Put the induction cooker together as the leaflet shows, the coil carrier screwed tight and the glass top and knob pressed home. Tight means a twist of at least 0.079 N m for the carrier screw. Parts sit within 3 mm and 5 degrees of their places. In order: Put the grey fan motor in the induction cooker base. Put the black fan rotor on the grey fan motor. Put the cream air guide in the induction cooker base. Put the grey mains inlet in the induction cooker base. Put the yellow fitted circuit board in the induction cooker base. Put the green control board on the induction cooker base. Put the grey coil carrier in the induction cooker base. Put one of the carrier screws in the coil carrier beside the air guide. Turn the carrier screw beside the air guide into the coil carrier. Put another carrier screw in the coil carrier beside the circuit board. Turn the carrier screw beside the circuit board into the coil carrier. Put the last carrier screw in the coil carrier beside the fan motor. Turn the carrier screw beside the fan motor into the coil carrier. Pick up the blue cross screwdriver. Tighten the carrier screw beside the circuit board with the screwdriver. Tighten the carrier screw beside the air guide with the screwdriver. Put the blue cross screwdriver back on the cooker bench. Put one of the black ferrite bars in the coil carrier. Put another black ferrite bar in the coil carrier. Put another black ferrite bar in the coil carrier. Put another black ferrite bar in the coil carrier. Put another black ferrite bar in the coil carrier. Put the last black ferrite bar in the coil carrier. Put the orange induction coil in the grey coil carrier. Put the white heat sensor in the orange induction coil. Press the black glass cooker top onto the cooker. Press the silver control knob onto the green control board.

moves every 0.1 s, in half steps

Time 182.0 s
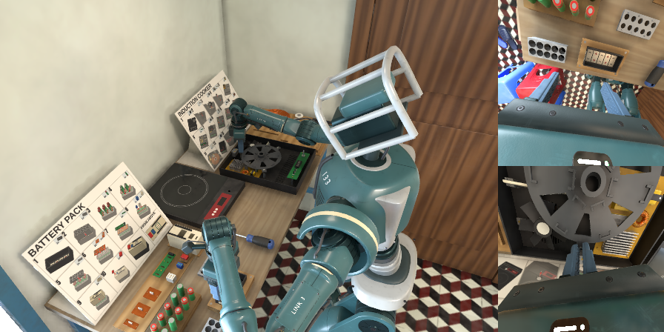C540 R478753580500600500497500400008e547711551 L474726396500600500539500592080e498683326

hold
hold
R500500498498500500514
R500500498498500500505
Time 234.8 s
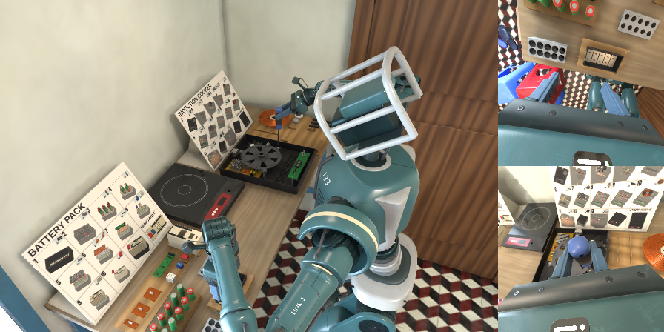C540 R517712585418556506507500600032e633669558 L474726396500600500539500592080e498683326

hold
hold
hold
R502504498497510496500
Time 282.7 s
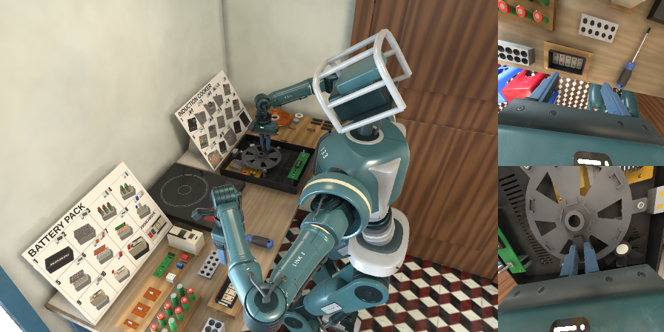C540 R506753582505599488408510538013e576682599 L477726424500600500538500592080e501683354

R500502502
hold
R501500504
R501500504502500500500
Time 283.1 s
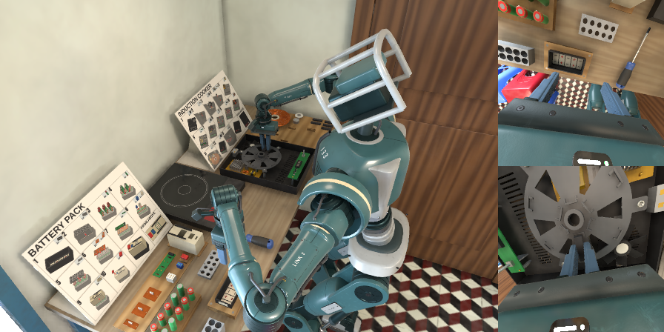C540 R506753583505599488408510538013e576682599 L477726424500600500538500592080e501683354

R500502502506500499500
R500502500509500496500
R500502500511500496500
R500502500509500496500
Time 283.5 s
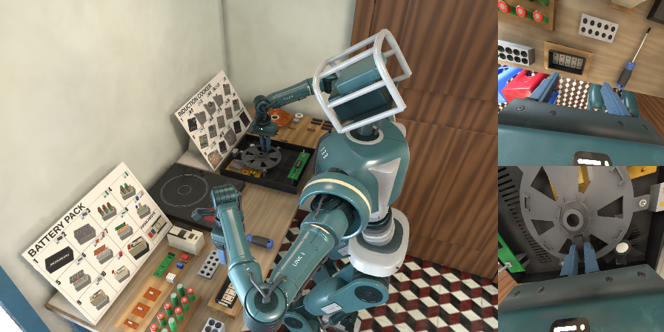C540 R506753583508600495408509538013e574681598 L477726424500600500538500592080e501683354

R498502500
R498500500500500502500
R498502500501500504500
R498502498503500508500
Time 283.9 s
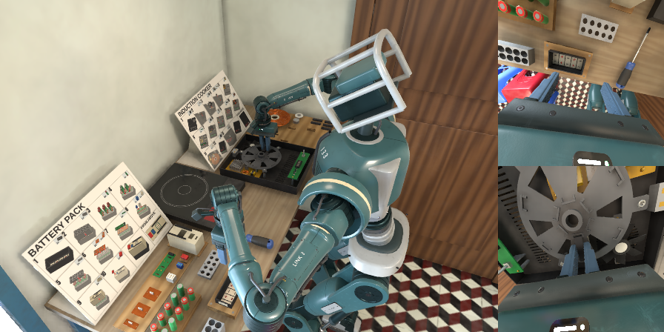C540 R506754583506600497408507538013e574681598 L477726424500600500538500592080e501683354

R500502498506500511500
R500502500504500509500
R502502500501500506500
hold
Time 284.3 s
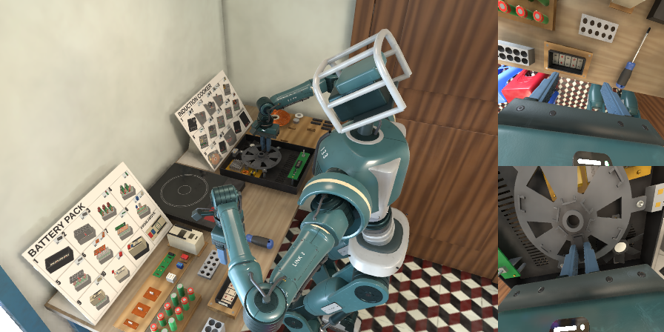C540 R506754583500600500408500538013e577681599 L477726424500600500538500592080e501683354

hold
R500502500500500500515
R500502500500500500506
hold
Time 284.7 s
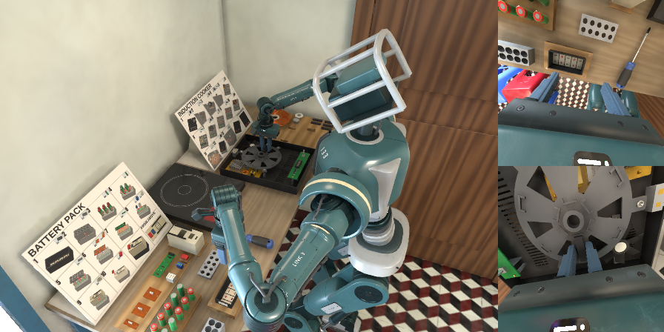C540 R506754583500600500408500538019e577681599 L477726424500600500538500592080e501683354

hold
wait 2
R500484502
R505468503500504500534
R519460513500512500500
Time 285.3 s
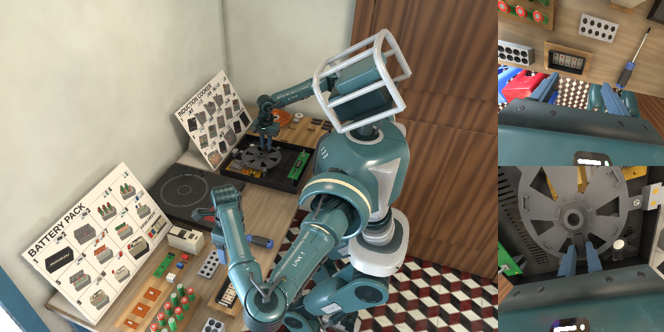C540 R506751583500600500408500540024e578680599 L476726424500600500538500592080e501683354

R537462524500522500500
R560476540500536500500
R579490551500548500500
R588498555500554498500
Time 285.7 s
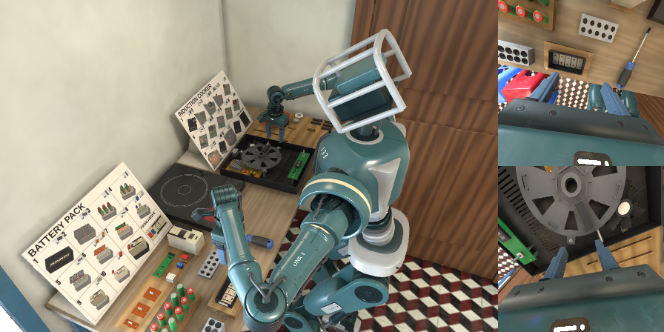C540 R518745591500600500421500562053e593679600 L477726424500600500538500592080e501683354

R588502557500554498500
R588502557500556500500
R590500557500556500500
R590500559500554498500
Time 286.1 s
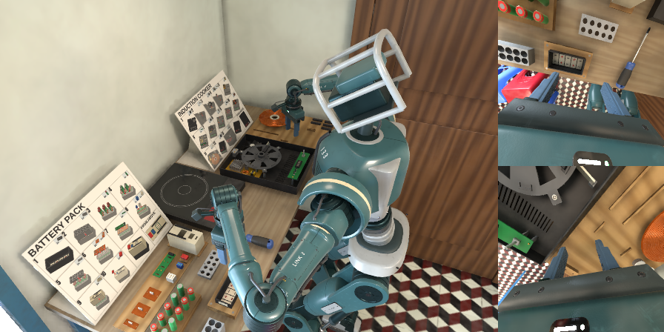C540 R538745604500600500454500589053e612680597 L477726424500600500538500592080e501683354

R590502559500554498500
R590502557500554500500
R590500557500556500500
R588500557500556500500e553506470
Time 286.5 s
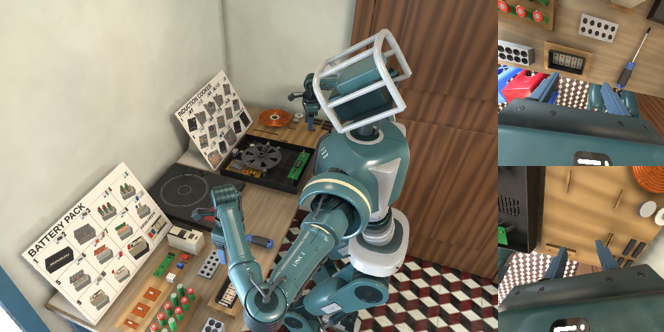C540 R558745617500600499494501600053e628679591 L477726424500600500538500592080e501683354

R588500557500554498500e547510471 Le500506500
R581506552502548498500
R569516544502542500500
R549536532500530500500
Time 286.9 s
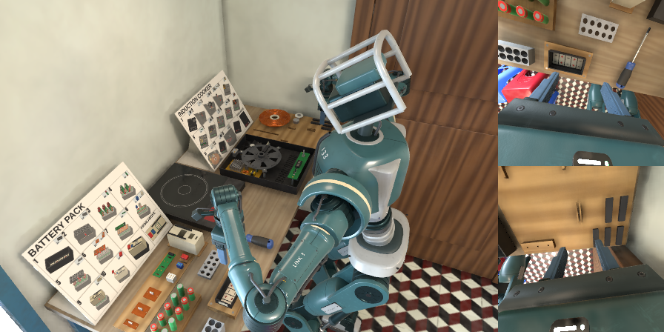C540 R575747628500600499531500595053e636680585 L477726424500600500538500592080e501684354

R528550517500516500500
R510548508
R502534502
R500516500
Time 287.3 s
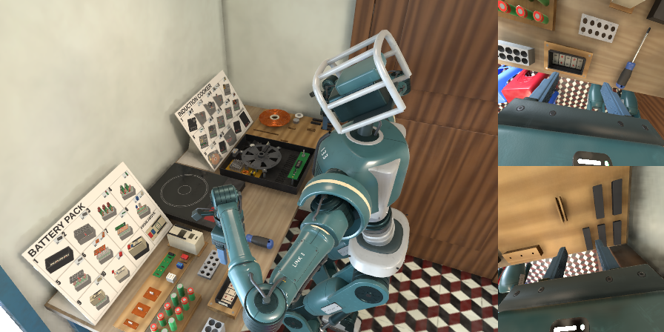C540 R578757630500600499538501592053e636680586 L477726424500600500538500592080e501684354

R500504500
R500500500500502500500
hold
hold
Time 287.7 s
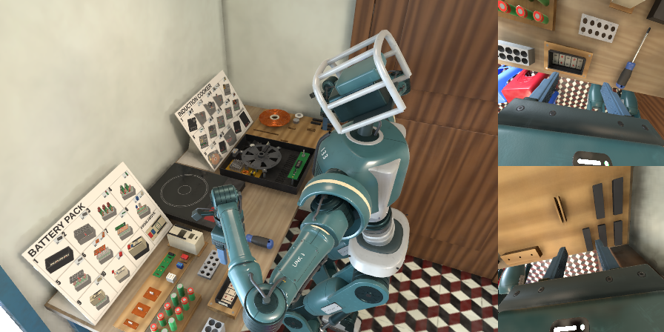C540 R579757630500600499539501592053e635680586 L477726424500600500538500592080e501684354

hold
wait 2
R498518500500498500500
R496534501
R498536500
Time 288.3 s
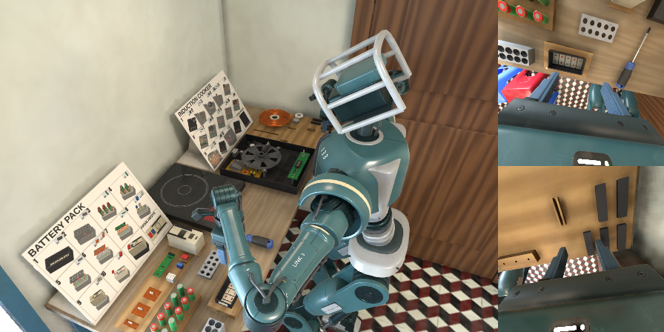C540 R578762630500600499538501592053e634680587 L477726424500600500538500592080e501684354

R500528500
R500514500502500500500
hold
hold
R500504498500500500460
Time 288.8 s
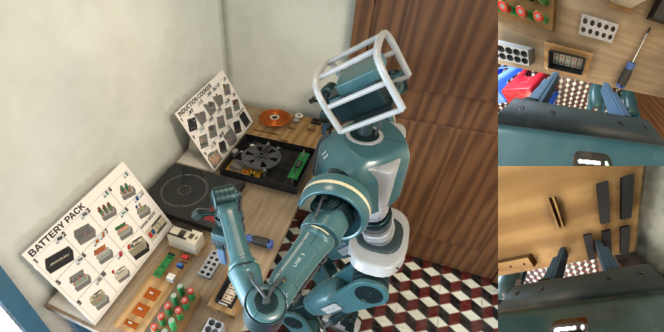C540 R578764630500600500538500592053e633680588 L477726424500600500538500592080e501684354

R500504500500500500460
R500504500500500500460
R500502502500500500460
R502504502500500500465
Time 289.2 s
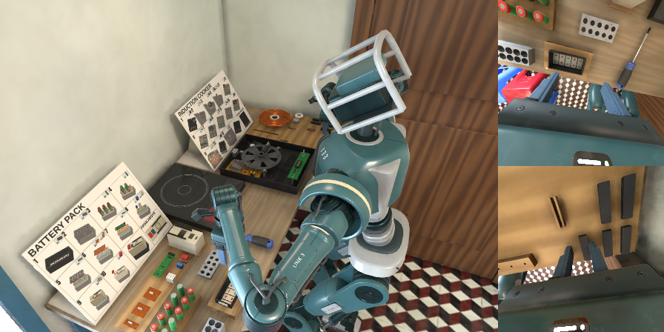C540 R578764630500600500538500592026e633680588 L477726423500600500538500592080e501684354

hold
hold
hold
hold
hold
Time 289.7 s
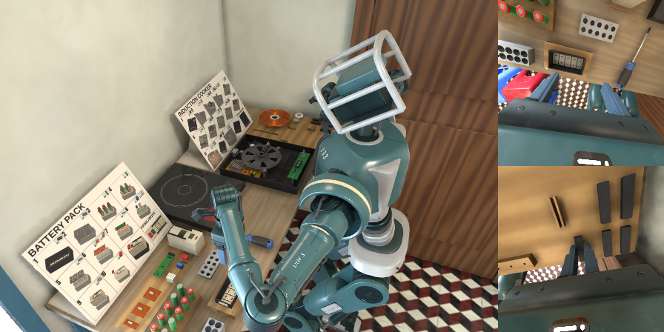C540 R578764630500600500538500592013e633680588 L477726424500600500538500592080e501684354

R500486500
R500466500e513506492 Le502500500
R498444500
R498432498
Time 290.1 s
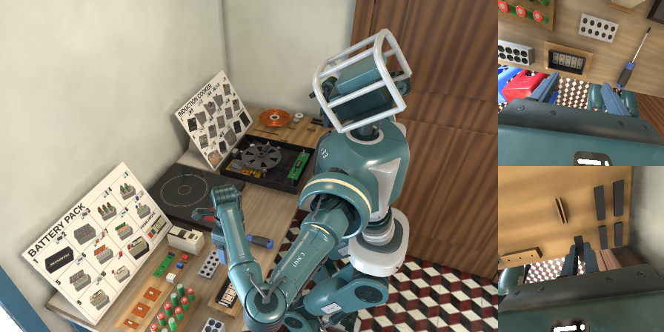C540 R578755630500600500538500592013e635681586 L477726424500600500538500592080e501684354

R486434490498502500500
R470442483498506500500
R443464468498510502500
R420486454498514502500
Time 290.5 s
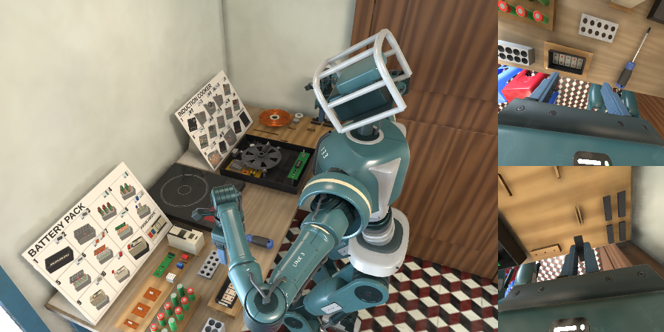C540 R569745625499600499543501590013e635680586 L477726424500600500538500592080e501684354

R407498446498516502500
R404500445499518504500
R402500445499518504500
R402500445499518504500
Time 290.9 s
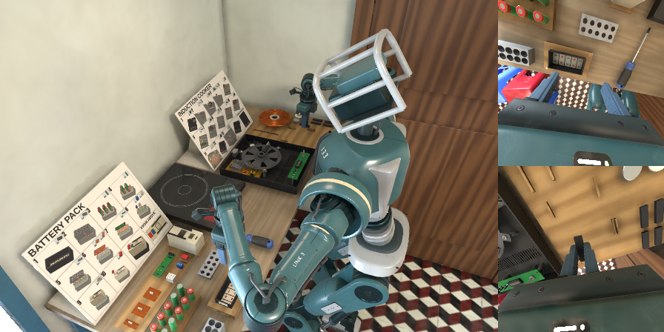C540 R548745613497600499555503584013e624680593 L477726424500600500538500592080e501684354

R402500445499518504500
R402500443499518506500
R402500443499516506500e421496523
R402500445499516504500e414492518 Le500494500
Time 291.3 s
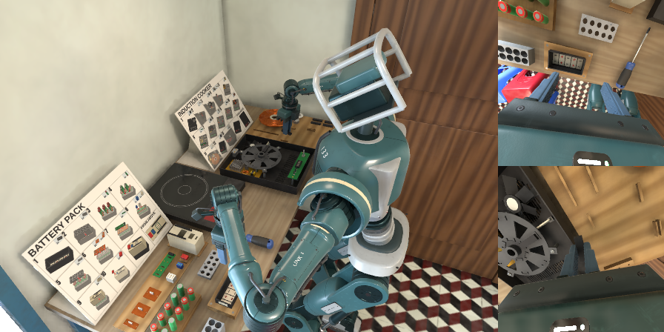C540 R526745600493600499565505576013e608679598 L477726424500600500538500592080e501684354

R400500445501518504500e409494515
R403500447501518504500e408498507
R402498445501516504500e406498499
R405502447501516506500e407498495
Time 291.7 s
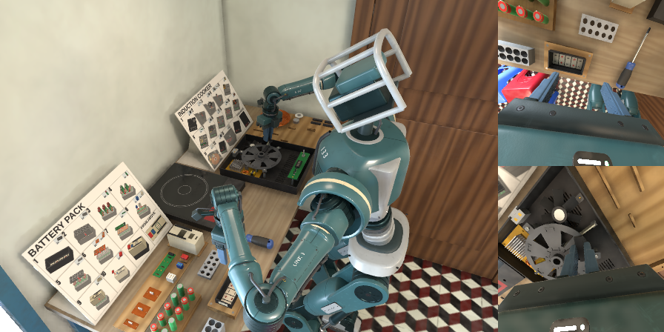C540 R505745588491600501574507567013e586678600 L477726424500600500538500592080e501684354

R418514454501514504500
R437528465499512504500
R460532481
R482530493500502502500
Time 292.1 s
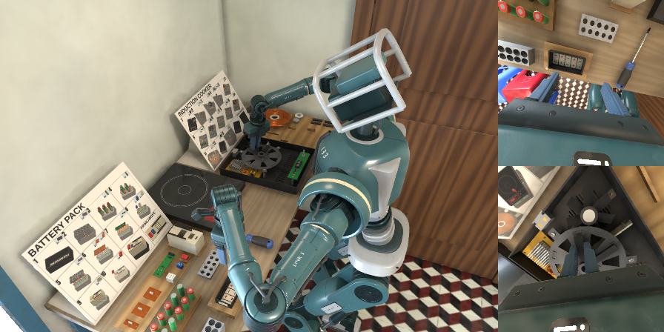C540 R493751581488599501579509561013e572680598 L476726424500600500538500592080e501684354

R496518499
hold
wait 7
R498498502
R496498503
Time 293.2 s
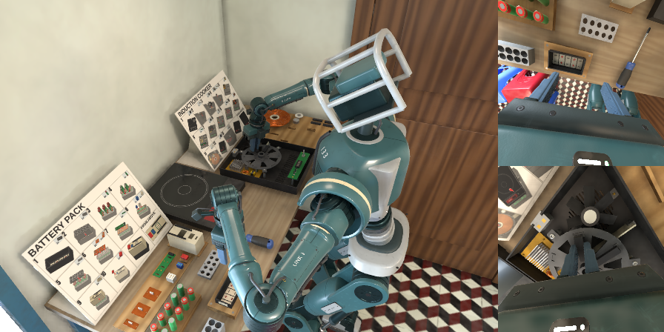C540 R493752581488599501579509561013e571681597 L477726424500600500538500592080e501684354

R496500501
R498504500
R500506500
R502504498
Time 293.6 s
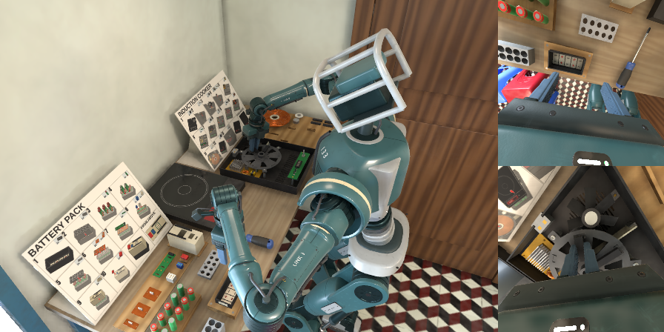C540 R492753582488599501579509561013e571681597 L477726424500600500538500592080e501684354

R504500497
R504500497
R502500498498500498500
R502502498495500495500
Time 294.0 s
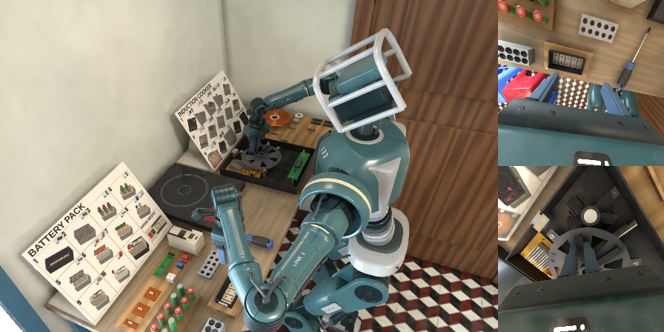C540 R493753581489599501579509561013e571681597 L477726424500600500538500592080e501684354

R500502500493500493500
R500502500490500492500
R500502500493500495500
R500500502498500498500
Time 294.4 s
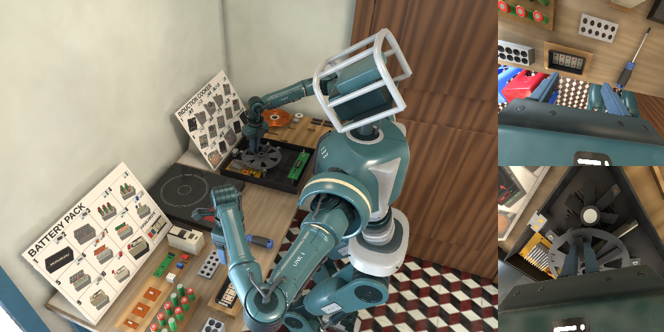C540 R493753581494600495579508560013e569682597 L477726424500600500538500592080e501684354

R502500502500500498500
R500502502501500496500
R500502502505500493500
R500502502508500490500
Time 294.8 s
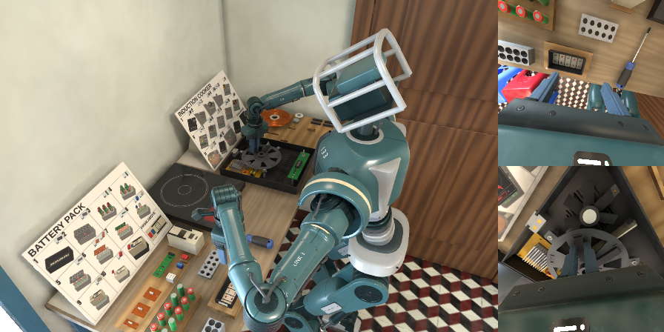C540 R493754581497600496579505561013e567682596 L477726424500600500538500592080e501684354

R500502500507500493500
R500502500503500495500
hold
hold
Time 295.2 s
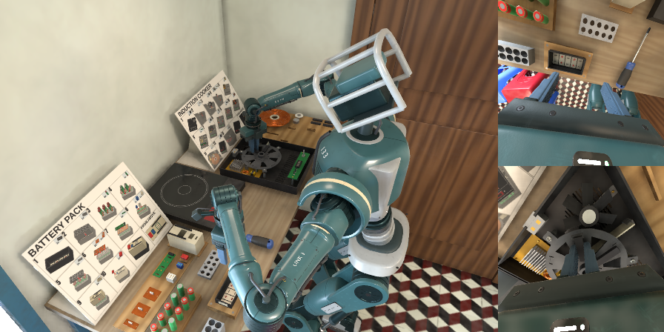C540 R493754581501600499579500561013e565682595 L477726424500600500538500592080e501684354

R500500500500500500514
R500500500500500500506
hold
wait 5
R498500498
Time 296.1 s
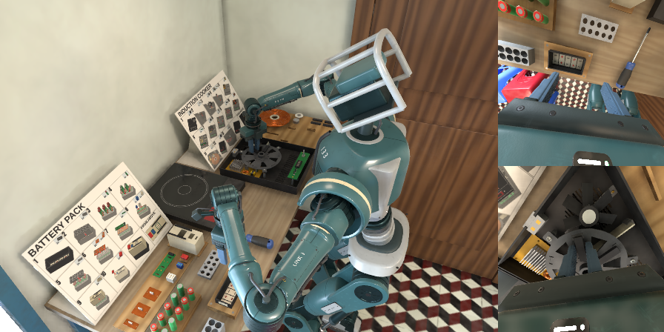C540 R493754581501600499579500561019e565682595 L477726424500600500538500592080e501684354

hold
hold
hold
R502484502
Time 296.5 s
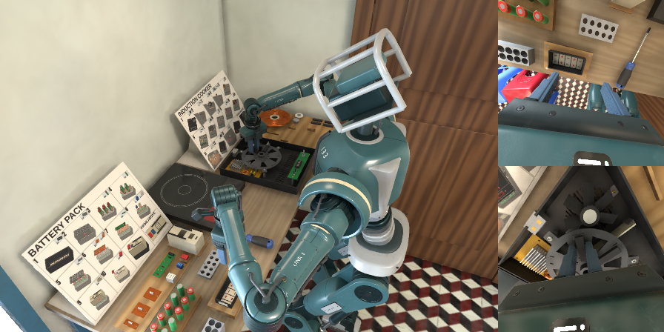C540 R493754581501600499579500561019e565682595 L477726424500600500538500592080e501684354

R507468505500500500503
R519460515500496500500
R536462530500492500500
R556476549500490500500
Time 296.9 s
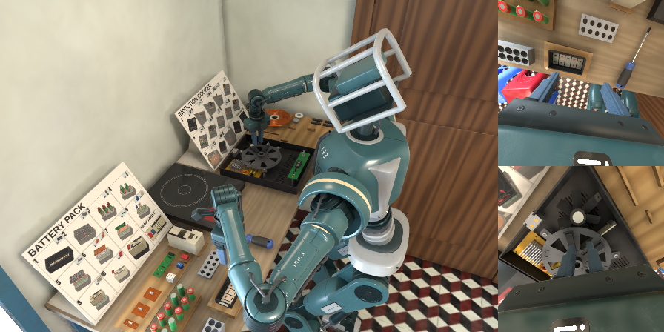C540 R498746586500600500577500564022e570679597 L476726424500600500538500592080e501684354

R572492560500486500500
R580500567500484500500
R582502568500484500500
R582502568500484498500
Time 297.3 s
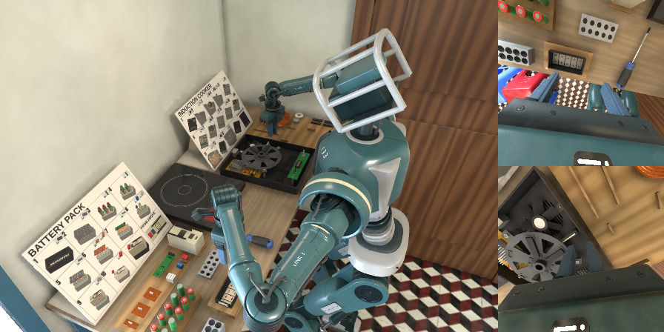C540 R516745601500600500569500572022e588679600 L477726424500600500538500592080e501684354

R582502568500484498500
R580500569500484500500
R580500571500484500500
R582500570500484500500
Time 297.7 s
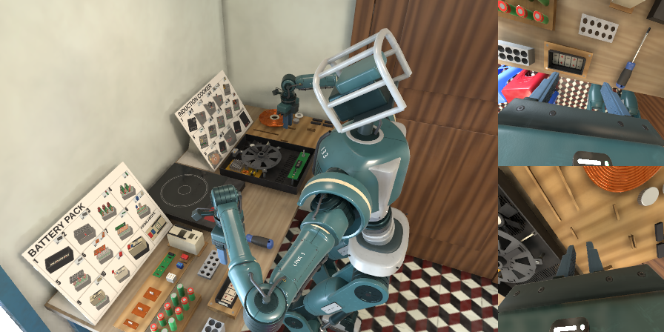C540 R533745616500600499559500580022e604679599 L477726424500600500538500592080e501684354

R582500570500484500500
R580500569502484500500
R580500569502484500500
R580500571500484500500
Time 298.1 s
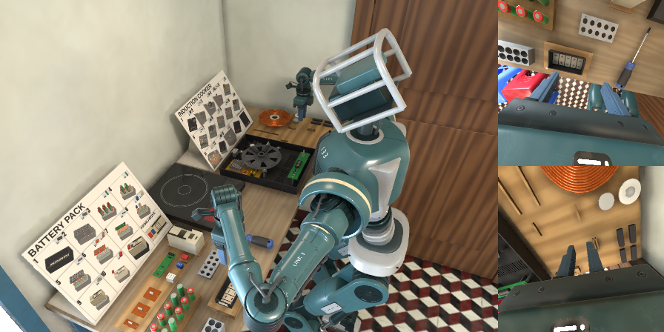C540 R551745632500600500549500587022e616679596 L477726424500600500538500592080e501684354

R580502569500484500500
R575506563500486500500
R566514557500488498500
R546534540502490498500
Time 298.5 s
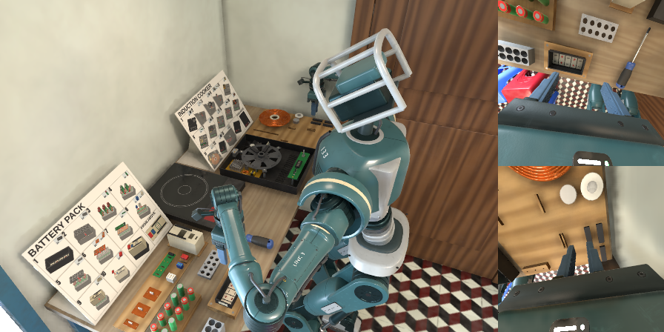C540 R566748645500600499540501592022e620679594 L477726424500600500538500592080e501684354

R524550522502494500500
R510548508
R503536504
R500518502
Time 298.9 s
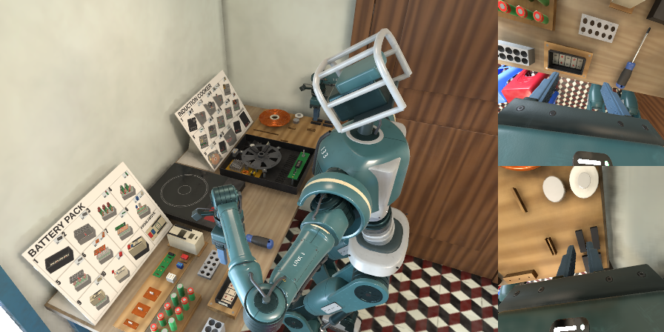C540 R568757647500600499539501592022e618680595 L477726424500600500538500592080e501684354

hold
hold
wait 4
R500516500
R498532500
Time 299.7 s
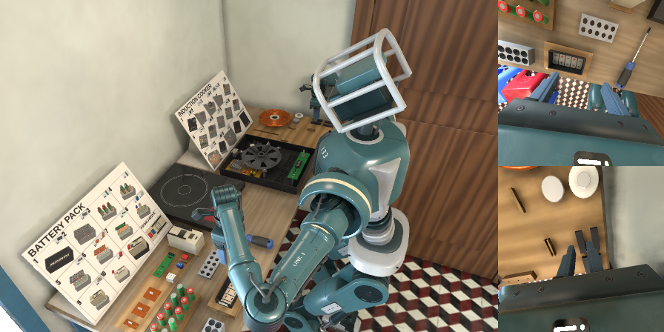C540 R568758647500600500539500592022e618680595 L477726424500600500538500592080e501684354

R498536500
R500528500
R502516500
hold
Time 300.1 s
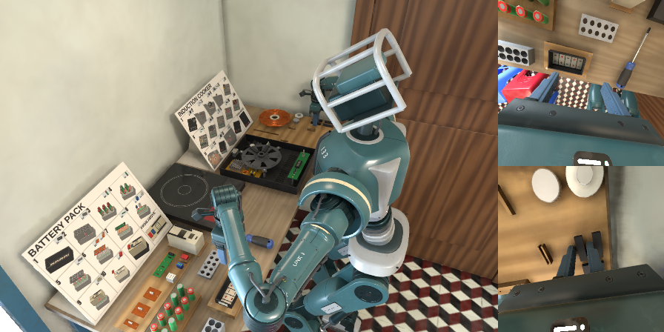C540 R568764647500600499539501592022e616681596 L477726424500600500538500592080e501684354

hold
R500502500500500500478
hold
hold
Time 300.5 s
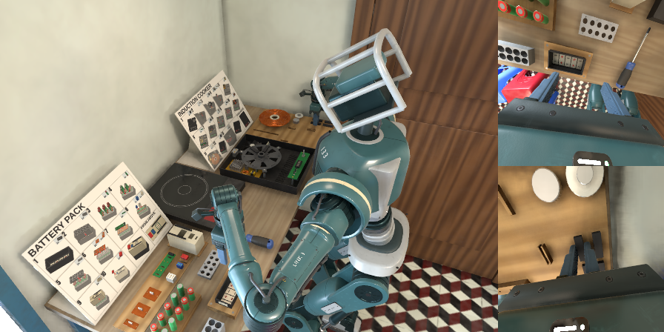C540 R568764647500600499539501592013e616681596 L477726424500600500538500592080e501684354

hold
hold
hold
R498484500
R498464500
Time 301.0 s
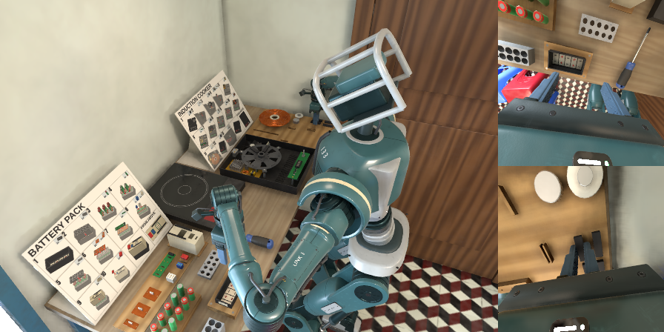C540 R568762647500600499539500592013e616681596 L477726424500600500538500592080e501684354

R500442500
R498432498
R488434488500498500500
R473442475498494500500
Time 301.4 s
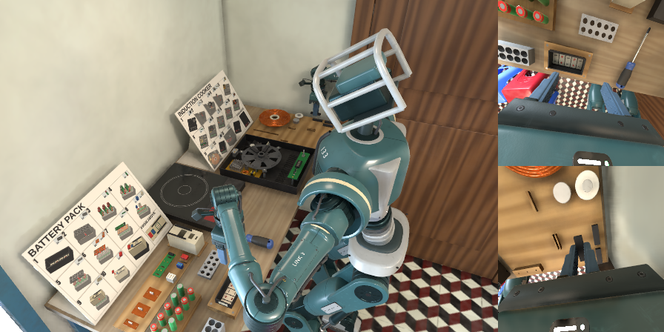C540 R566748645500600500538500593013e620679594 L477726424500600500538500592080e501684354

R450466452498490500500
R433488435498488502500
R423498425498486502500
R418500422497484505500
